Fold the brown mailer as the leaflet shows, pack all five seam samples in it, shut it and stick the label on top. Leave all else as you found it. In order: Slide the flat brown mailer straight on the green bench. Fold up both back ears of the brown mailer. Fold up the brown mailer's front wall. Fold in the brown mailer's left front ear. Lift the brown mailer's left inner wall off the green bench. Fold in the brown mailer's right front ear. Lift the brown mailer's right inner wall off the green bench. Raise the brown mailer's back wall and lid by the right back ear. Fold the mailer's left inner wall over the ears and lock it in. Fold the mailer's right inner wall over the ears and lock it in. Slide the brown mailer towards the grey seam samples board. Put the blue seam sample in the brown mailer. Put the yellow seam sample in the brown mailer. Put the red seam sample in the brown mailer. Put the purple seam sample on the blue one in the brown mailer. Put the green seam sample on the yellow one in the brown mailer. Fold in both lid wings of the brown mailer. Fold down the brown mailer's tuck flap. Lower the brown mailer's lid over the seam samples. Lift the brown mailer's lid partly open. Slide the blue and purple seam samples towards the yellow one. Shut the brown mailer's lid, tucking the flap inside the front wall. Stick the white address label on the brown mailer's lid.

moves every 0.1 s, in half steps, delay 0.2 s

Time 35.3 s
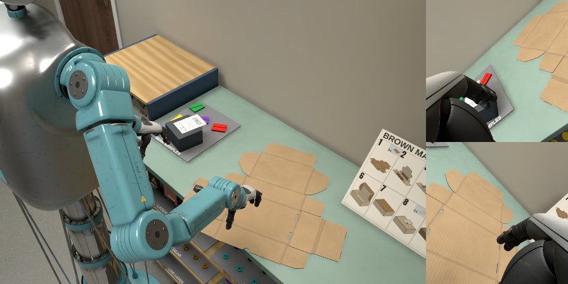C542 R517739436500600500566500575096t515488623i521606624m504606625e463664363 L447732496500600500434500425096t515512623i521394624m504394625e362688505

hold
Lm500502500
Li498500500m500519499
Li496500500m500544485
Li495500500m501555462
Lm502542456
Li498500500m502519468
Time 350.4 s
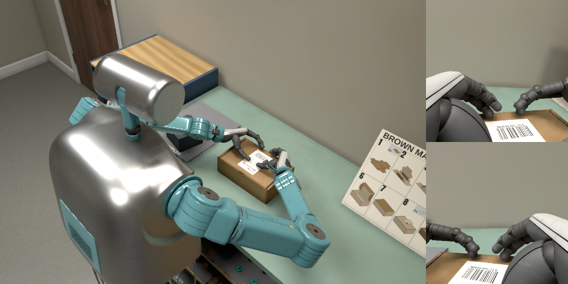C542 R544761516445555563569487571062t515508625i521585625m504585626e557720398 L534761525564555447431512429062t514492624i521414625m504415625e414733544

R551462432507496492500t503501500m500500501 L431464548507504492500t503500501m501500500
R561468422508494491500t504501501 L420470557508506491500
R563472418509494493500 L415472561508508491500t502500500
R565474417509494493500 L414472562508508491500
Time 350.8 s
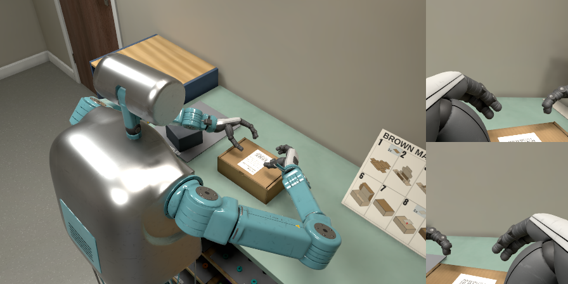C542 R552751505446555563566482573062t513508624i521585625m504585625e561707387 L523751533566555448430519431062t513492624i521414625m504415625e400724550

R566474416509492493500e497450447 L415472561508506491500
R566474416511492491500e492462451 L415474561508506491500
R550482434508494494500e492474463 L433480547507506492500
R522490470 L467490523
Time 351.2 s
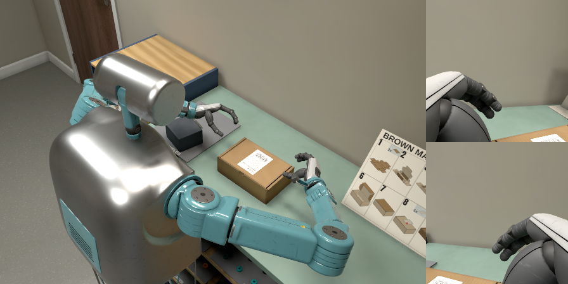C542 R566745487446554565562472574062t515508625i521585625m504585626e560696375 L505745546567554449429528436062t515492624i521414625m504415625e384709553

L494500505
R501502502
hold
hold
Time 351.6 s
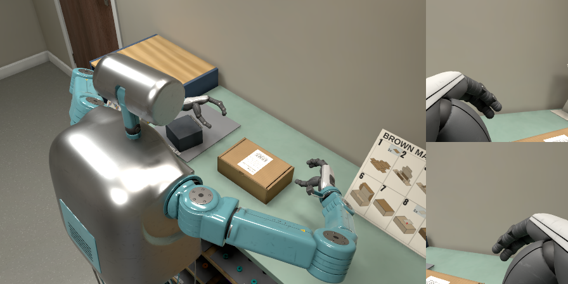C542 R571743481446553565560469574062t515508625i521585625m504585626e560694373 L498743551567553449428531438062t515492624i521414625m504415625e381705553

hold
hold
hold
hold
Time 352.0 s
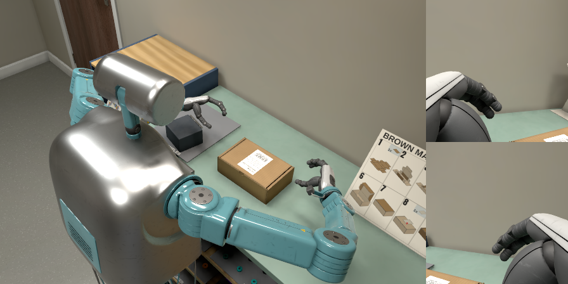C542 R571743481446553565560469574062t515508625i521585625m504585626e560694373 L498743551567553449428531438062t515492624i521414625m504415625e381705553

hold
hold
hold
hold
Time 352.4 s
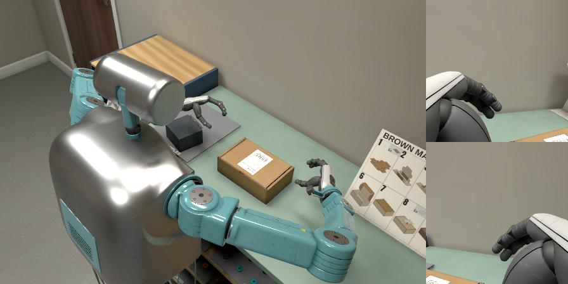C542 R571743481446553565560469574062t515508625i521585625m504585626e560694373 L498743551567553449428531438062t515492624i521414625m504415625e381705553

hold
hold
hold
hold
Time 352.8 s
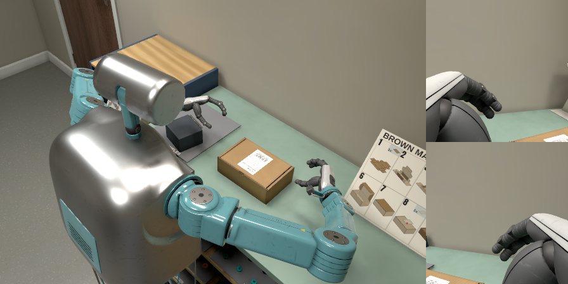C542 R571743481446553565560469574062t515508625i521585625m504585626e560694373 L498743551567553449428531438062t515492624i521414625m504415625e381705553

done
